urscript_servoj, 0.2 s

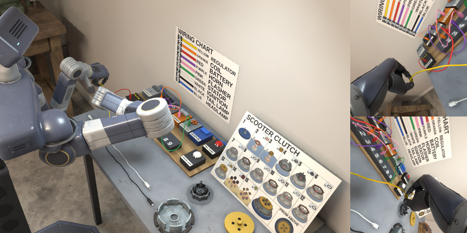R joints 26 108 -100 122 56 -95 81, 437 -133 182, 15 -46 -88, 98 15 9, 0, tips 14 36 124, 16 58 126, 7 44 66, -10 42 59, -22 41 53. L joints 4 25 -17 133 -27 -111 -13, 423 251 195, 15 46 -88, -99 0 -17, 1, tips 14 -35 125, 16 -57 126, 6 -45 65, -10 -42 58, -22 -41 53. Torso joints 561. Base. Camera -101 -1022 1114, 46 62 -63, 82 -57 4
servoj([0.4534, 1.8879, -1.7516, 2.1289, 0.9758, -1.6610, 1.4116]) # right
rq_move(255) # right
set_thumb([0.014, 0.036, 0.124]) # right
set_index([0.016, 0.058, 0.126]) # right
set_middle([0.007, 0.044, 0.066]) # right
set_ring([-0.010, 0.042, 0.059]) # right
set_little([-0.022, 0.041, 0.053]) # right
servoj([0.0645, 0.4398, -0.2949, 2.3264, -0.4784, -1.9458, -0.2348]) # left
rq_move(254) # left
set_thumb([0.014, -0.035, 0.125]) # left
set_index([0.016, -0.057, 0.126]) # left
set_middle([0.006, -0.045, 0.065]) # left
set_ring([-0.010, -0.042, 0.058]) # left
set_little([-0.022, -0.041, 0.053]) # left
set_torso([0.561])
set_base([0.000, 0.000, 0.0000])

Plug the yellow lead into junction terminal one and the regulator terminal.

servoj([0.4422, 1.8770, -1.6380, 2.0428, 1.0106, -1.5963, 1.3463]) # right
set_thumb([0.015, 0.044, 0.122]) # right
set_index([0.018, 0.049, 0.122]) # right
set_middle([0.007, 0.044, 0.064]) # right
set_ring([-0.010, 0.043, 0.057]) # right
set_little([-0.022, 0.042, 0.051]) # right
servoj([0.0873, 0.6209, -0.1631, 2.2182, -0.2797, -1.9774, -0.2153]) # left
rq_move(255) # left
set_thumb([0.015, -0.042, 0.123]) # left
set_index([0.017, -0.050, 0.124]) # left
set_middle([0.006, -0.045, 0.066]) # left
set_ring([-0.010, -0.041, 0.059]) # left
set_little([-0.021, -0.040, 0.053]) # left
set_base([0.000, 0.000, -0.0002])
